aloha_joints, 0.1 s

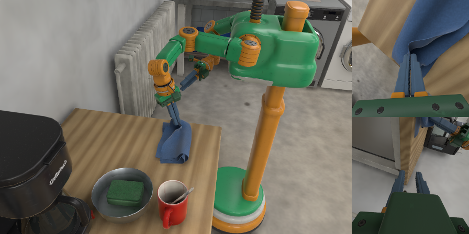R joints 61 40 -116 131 -42 -43 -3, 313 72 907, 50 83 -26, -1 30 95, 22. L joints 96 -17 99 95 72 89 58, 293 315 899, -25 -8 -96, 68 69 -23, 2. Torso joints 771. Camera 145 1094 1516, 15 -78 -60, -98 -20 1
[1.671, -0.289, 1.732, 1.663, 1.253, 1.560, 1.004, 0.02, 1.072, 0.692, -2.026, 2.284, -0.728, -0.751, -0.054, 0.27, 0.771]

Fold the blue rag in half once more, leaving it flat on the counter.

[1.668, -0.317, 1.713, 1.697, 1.280, 1.563, 1.151, 0.00, 1.072, 0.692, -2.026, 2.284, -0.727, -0.751, -0.054, 0.27, 0.771]
